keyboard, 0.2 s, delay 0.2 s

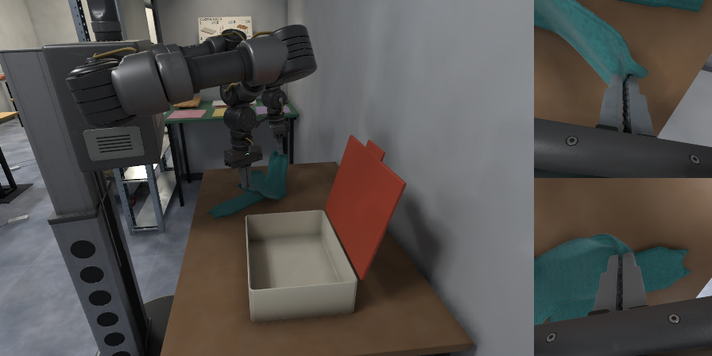R -79 433 876, 3 100 -4, -78 0 -63, 2. L 40 432 1161, 11 99 -1, -11 2 99, 4. Base. Camera 546, -1 43 90, 100 3 0

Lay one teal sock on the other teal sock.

R> a10 f1 w1 i1 q1 L> a15 f1 w3 q1 j1 x1
